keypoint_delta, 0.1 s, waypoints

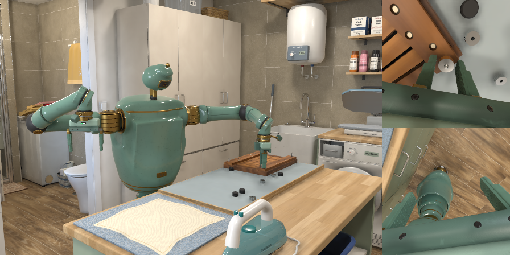R -430 285 1387, 0 100 0, -100 0 -10, 110. L 357 433 1685, 0 100 0, 3 0 -100, 33. Base. Camera 497, 0 14 99, 100 0 0

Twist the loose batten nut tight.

R501500500497501501498499498 L499500500518501504483501497 B500500500
